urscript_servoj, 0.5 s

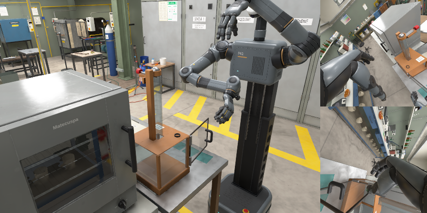R joints 50 38 -82 126 1 -86 31, 475 13 1140, 53 -42 -73, 58 81 -5, 36, tips 17 21 123, 26 73 124, 6 73 124, -15 73 121. L joints 99 48 -40 93 73 -112 58, 568 82 1595, 0 0 -100, -100 0 0, 96, tips 17 13 122, 29 -106 124, 6 -107 125, -18 -107 121. Torso joints 880. Camera 1485 592 1725, -64 -65 -41, -70 71 -3
servoj([0.8788, 0.6622, -1.4348, 2.1911, 0.0094, -1.4926, 0.5368]) # right
rq_move(160) # right
set_thumb([0.017, 0.021, 0.123]) # right
set_index([0.026, 0.073, 0.124]) # right
set_middle([0.006, 0.073, 0.124]) # right
set_ring([-0.015, 0.073, 0.121]) # right
servoj([1.7339, 0.8371, -0.6992, 1.6177, 1.2808, -1.9602, 1.0177]) # left
rq_move(0) # left
set_thumb([0.017, 0.013, 0.122]) # left
set_index([0.029, -0.106, 0.124]) # left
set_middle([0.006, -0.107, 0.125]) # left
set_ring([-0.018, -0.107, 0.121]) # left
set_torso([0.880])

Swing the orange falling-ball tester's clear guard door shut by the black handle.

servoj([0.8033, 0.4375, -1.8052, 1.8446, -0.4504, -1.6876, 0.7211]) # right
rq_move(161) # right
set_middle([0.006, 0.073, 0.125]) # right
set_ring([-0.015, 0.074, 0.121]) # right
servoj([1.7358, 0.8359, -0.6993, 1.6154, 1.2806, -1.9604, 1.0174]) # left
